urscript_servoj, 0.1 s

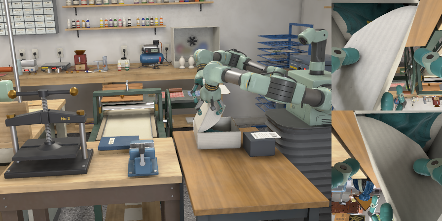R joints 113 45 -99 92 -74 80 57, 528 -132 187, 7 60 -80, -83 48 29, 74, tips 0 -45 147, 39 23 147, -39 22 147. L joints 110 33 -96 84 -72 82 51, 541 51 187, -2 -60 -80, 89 35 -29, 74, tips 0 45 147, 39 -23 147, -39 -22 147. Torso joints 262. Base. Camera 834 1603 622, -6 -96 -27, -100 7 -3
servoj([1.9754, 0.7864, -1.7263, 1.6139, -1.2853, 1.3909, 0.9894]) # right
rq_move(122) # right
set_thumb([0.000, -0.045, 0.147]) # right
set_index([0.039, 0.023, 0.147]) # right
set_middle([-0.039, 0.022, 0.147]) # right
servoj([1.9206, 0.5693, -1.6815, 1.4581, -1.2604, 1.4248, 0.8836]) # left
rq_move(122) # left
set_thumb([0.000, 0.045, 0.147]) # left
set_index([0.039, -0.023, 0.147]) # left
set_middle([-0.039, -0.022, 0.147]) # left
set_torso([0.262])
set_base([0.000, 0.000, 0.0000])

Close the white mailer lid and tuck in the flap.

servoj([1.9710, 0.8099, -1.7194, 1.6670, -1.3016, 1.3444, 1.0116]) # right
rq_move(123) # right
set_index([0.036, 0.023, 0.146]) # right
set_middle([-0.039, 0.023, 0.147]) # right
servoj([1.9129, 0.5947, -1.6714, 1.5131, -1.2705, 1.3771, 0.9058]) # left
rq_move(127) # left
set_thumb([0.000, 0.046, 0.147]) # left
set_index([0.036, -0.022, 0.147]) # left
set_middle([-0.037, -0.022, 0.147]) # left
set_base([0.000, 0.000, 0.0002])
